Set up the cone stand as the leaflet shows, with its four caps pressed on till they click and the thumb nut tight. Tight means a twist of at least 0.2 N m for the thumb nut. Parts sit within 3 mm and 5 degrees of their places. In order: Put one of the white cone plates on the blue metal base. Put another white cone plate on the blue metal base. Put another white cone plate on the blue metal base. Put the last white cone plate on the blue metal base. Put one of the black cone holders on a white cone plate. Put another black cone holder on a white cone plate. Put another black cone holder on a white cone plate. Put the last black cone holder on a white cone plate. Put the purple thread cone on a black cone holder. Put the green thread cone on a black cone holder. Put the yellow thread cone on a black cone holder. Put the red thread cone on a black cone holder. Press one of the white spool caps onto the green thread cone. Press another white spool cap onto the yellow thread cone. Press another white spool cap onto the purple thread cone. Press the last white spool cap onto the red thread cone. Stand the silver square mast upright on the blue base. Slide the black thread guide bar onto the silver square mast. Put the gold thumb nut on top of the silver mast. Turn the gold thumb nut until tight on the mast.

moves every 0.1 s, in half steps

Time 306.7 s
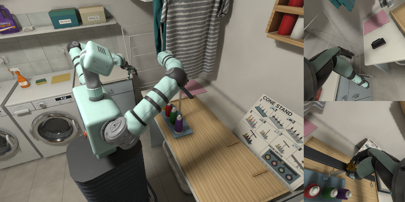C537 R539637474499600499600501496024t513520604i520557605m505556605e522585398 L455662548500600498433499426080t513510603i518411604m503410605e373585513

R501498496502400501500
R501498496502402501500i500503500
R500498497502402501500m501502500
R500498497502400501500
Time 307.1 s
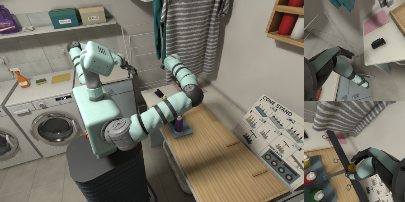C537 R538637472500600499568501573033t513517604i520562605m505562605e536597383 L455662548500600498433499426080t513510603i518411604m503410605e373585512

R500498497502400501500
R501498498502400501500
R502498497500400503500
R500498497499402502500
